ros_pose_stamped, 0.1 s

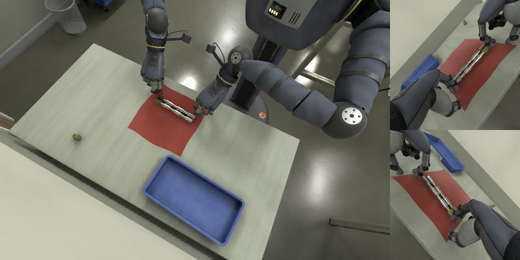R 457 -273 910, 3 1 -100, 93 37 3, 23, tips 15 29 123, 23 67 125, 6 67 124, -10 40 65, -21 39 59. L 442 -80 911, 3 -1 -100, -97 25 -3, 22, tips 15 -30 123, 23 -66 125, 6 -68 124, -10 -40 65, -21 -40 59. Camera 756 48 1536, -33 -16 -93, -54 84 5
right_pose: {position: {x: 0.4571, y: -0.2731, z: 0.9099}, orientation: {x: 0.560, y: 0.828, z: 0.014, w: 0.010}}
right_gripper: {position: 0.0234}
right_thumb: {thumb_x: 0.0153, thumb_y: 0.0288, thumb_z: 0.1232}
right_index: {index_x: 0.0233, index_y: 0.0670, index_z: 0.1248}
right_middle: {middle_x: 0.0062, middle_y: 0.0675, middle_z: 0.1244}
right_ring: {ring_x: -0.0101, ring_y: 0.0402, ring_z: 0.0653}
right_little: {little_x: -0.0211, little_y: 0.0391, little_z: 0.0588}
left_pose: {position: {x: 0.4416, y: -0.0800, z: 0.9105}, orientation: {x: -0.614, y: 0.789, z: -0.012, w: 0.009}}
left_gripper: {position: 0.0216}
left_thumb: {thumb_x: 0.0153, thumb_y: -0.0303, thumb_z: 0.1232}
left_index: {index_x: 0.0233, index_y: -0.0662, index_z: 0.1249}
left_middle: {middle_x: 0.0061, middle_y: -0.0675, middle_z: 0.1245}
left_ring: {ring_x: -0.0097, ring_y: -0.0400, ring_z: 0.0652}
left_little: {little_x: -0.0213, little_y: -0.0396, little_z: 0.0587}

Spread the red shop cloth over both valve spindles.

right_pose: {position: {x: 0.4561, y: -0.2736, z: 0.9043}, orientation: {x: 0.561, y: 0.828, z: 0.014, w: 0.010}}
right_gripper: {position: 0.0225}
right_thumb: {thumb_x: 0.0149, thumb_y: 0.0303, thumb_z: 0.1236}
right_index: {index_x: 0.0233, index_y: 0.0663, index_z: 0.1244}
right_middle: {middle_x: 0.0062, middle_y: 0.0656, middle_z: 0.1243}
right_ring: {ring_x: -0.0099, ring_y: 0.0403, ring_z: 0.0659}
right_little: {little_x: -0.0214, little_y: 0.0393, little_z: 0.0594}
left_pose: {position: {x: 0.4405, y: -0.0812, z: 0.9050}, orientation: {x: -0.614, y: 0.789, z: -0.012, w: 0.009}}
left_gripper: {position: 0.0143}
left_thumb: {thumb_x: 0.0158, thumb_y: -0.0373, thumb_z: 0.1217}
left_index: {index_x: 0.0227, index_y: -0.0621, index_z: 0.1239}
left_middle: {middle_x: 0.0061, middle_y: -0.0633, middle_z: 0.1235}
left_ring: {ring_x: -0.0098, ring_y: -0.0401, ring_z: 0.0642}
left_little: {little_x: -0.0213, little_y: -0.0395, little_z: 0.0582}
